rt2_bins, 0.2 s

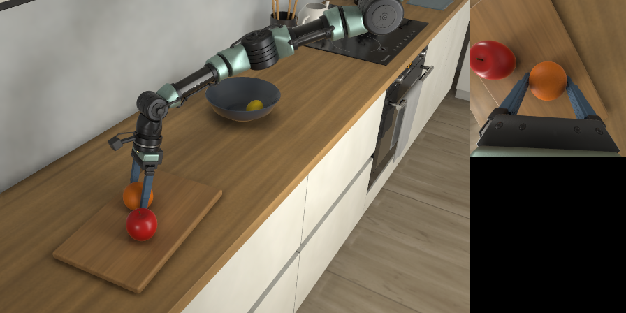R 430 507 47, 5 29 -96, 88 -46 -9, 69. Camera -312 1194 845, 46 -69 -56, -83 -55 0

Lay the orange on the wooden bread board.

0 128 128 127 128 128 128 51
